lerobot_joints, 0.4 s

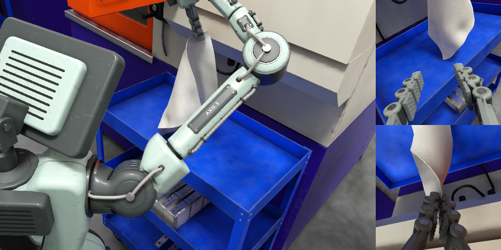R joints 149 46 -113 88 99 -115 -73, 515 -354 1101, 23 -40 -89, 96 26 14, 2. L joints 60 34 -48 110 95 -58 -21, 524 -78 882, 11 -90 -42, -99 -12 0, 50. Torso joints 203. Camera -370 -254 1450, 80 -9 -60, -4 -99 10
{"right_j1.pos": 148.7, "right_j2.pos": 45.9, "right_j3.pos": -112.9, "right_j4.pos": 88.4, "right_j5.pos": 99.4, "right_j6.pos": -115.2, "right_j7.pos": -73.1, "right_grip.pos": 2, "left_j1.pos": 60.0, "left_j2.pos": 34.1, "left_j3.pos": -48.1, "left_j4.pos": 110.5, "left_j5.pos": 94.7, "left_j6.pos": -58.0, "left_j7.pos": -20.9, "left_grip.pos": 43, "t1.pos": 203.5}

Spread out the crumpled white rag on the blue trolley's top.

{"right_j1.pos": 148.7, "right_j2.pos": 45.9, "right_j3.pos": -112.8, "right_j4.pos": 88.4, "right_j5.pos": 99.4, "right_j6.pos": -115.2, "right_j7.pos": -73.1, "right_grip.pos": 5, "left_j1.pos": 60.0, "left_j2.pos": 34.1, "left_j3.pos": -48.1, "left_j4.pos": 110.5, "left_j5.pos": 94.7, "left_j6.pos": -58.0, "left_j7.pos": -20.9, "left_grip.pos": 43, "t1.pos": 203.5}
